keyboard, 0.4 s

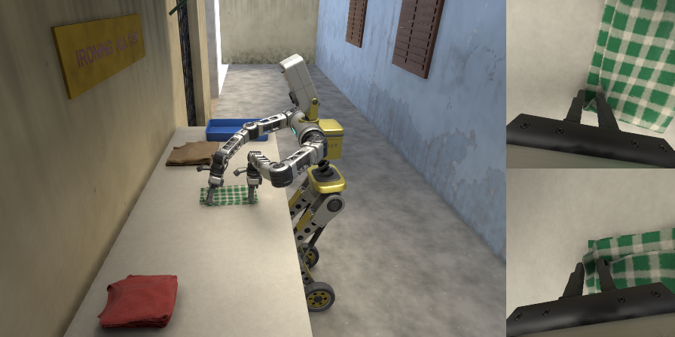R -220 893 1433, -28 89 -36, -19 32 93, 24. L -18 891 1445, -11 99 -12, -10 11 99, 24. Base. Camera 923, 0 45 89, 100 1 0

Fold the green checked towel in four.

R> d2 r17 s19 k3 q1 j3 L> d2 r18 s18 k1 j1
